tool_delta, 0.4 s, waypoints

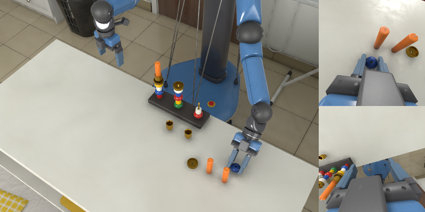R -235 1012 1066, 0 100 0, -74 0 67, 94. L 228 1193 656, -40 71 -58, -82 0 57, 35. Camera 1217, -3 78 62, 100 4 0

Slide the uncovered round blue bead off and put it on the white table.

R500500500 L499500502500500500497
